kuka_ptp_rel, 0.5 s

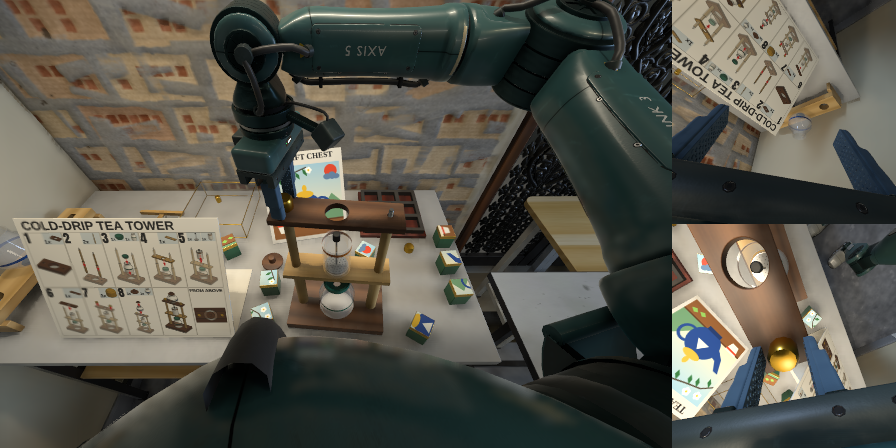R joints 103 19 -91 98 -77 92 -162, 415 -18 376, 0 -1 -100, -88 47 0, 40. L joints 102 89 -81 130 78 -94 64, 385 398 415, 43 19 -88, -42 91 -1, 107. Torso joints 488. Base. Head -15 48. Camera 105 -20 654, 65 -17 -74, -26 -97 0

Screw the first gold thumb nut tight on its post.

R: PTP_REL {A1 0.43, A2 0.00, A3 -0.45, A4 0.00, A5 0.35, A6 -0.36, A7 -0.31}
R: GRIP(26.3)
